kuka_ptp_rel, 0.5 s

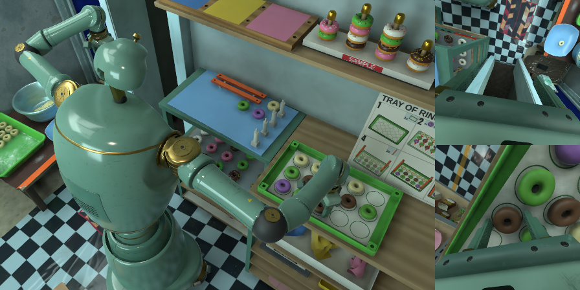R joints 108 105 -102 97 119 -99 64, 333 -619 21, 0 0 -100, 66 75 0, 64. L joints 140 84 -110 117 148 -130 80, 407 420 169, 0 0 -100, 1 100 0, 110. Torso joints 219. Base. Camera -355 -700 1105, 51 38 -77, 56 -83 -3

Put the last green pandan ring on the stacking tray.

R: PTP_REL {A1 -1.88, A2 0.13, A3 12.75, A4 2.02, A5 9.09, A6 -15.00, A7 8.89}
R: GRIP(68.1)
